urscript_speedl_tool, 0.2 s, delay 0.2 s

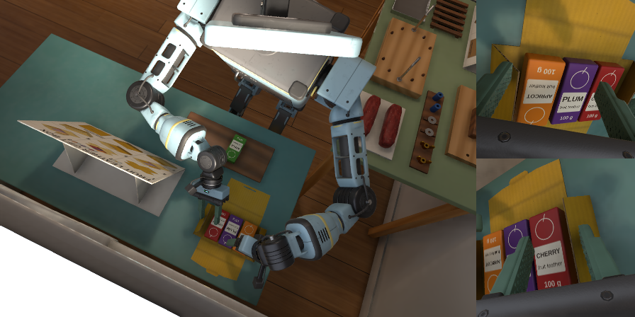R -4 1012 193, -2 69 -73, -85 37 37, 48. L 104 1005 93, -34 93 12, -86 -36 37, 87. Base. Camera 1069, 8 93 37, 100 -9 0

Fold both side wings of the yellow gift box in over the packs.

speedl(in_tool([0.001, 0.054, 0.001, -0.32, 0.01, -0.30]), a=5) # right
rq_move(194) # right
speedl(in_tool([0.000, -0.074, 0.005, 0.43, -0.01, 0.00]), a=5) # left
rq_move(128) # left
set_base([0.000, 0.000, 0.00])
